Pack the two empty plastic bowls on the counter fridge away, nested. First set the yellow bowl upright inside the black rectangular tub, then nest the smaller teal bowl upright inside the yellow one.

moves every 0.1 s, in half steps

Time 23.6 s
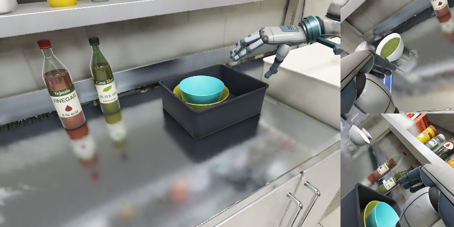C534 R559555388453586519412452500093t515490622i521603619m504605623r488606620l472601598e644497313 L447539272500600501579501439093t515510622i521397619m504395623r487394619l472398598e470530177

hold
hold
hold
hold
hold
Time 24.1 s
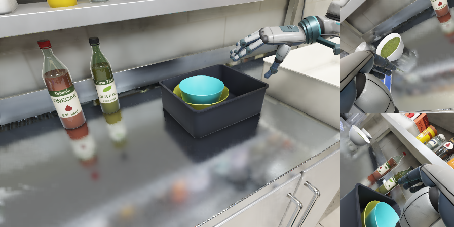C534 R559555388453586519412452499093t515490622i521603619m504605623r488606620l472602598e644497313 L447539272500600501579501439093t515510622i521397619m504395623r487394619l472398598e470530177

hold
hold
hold
hold
hold
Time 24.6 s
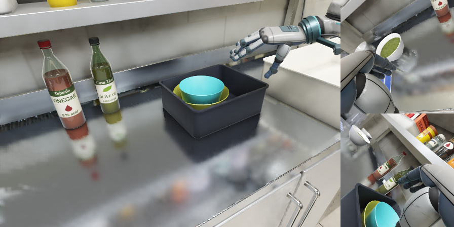C534 R559555388453586519412452499093t515490622i521603619m504605623r488606620l472602598e644497313 L447539272500600501579501439093t515510622i521397619m504395623r487394619l472398598e470530177

done
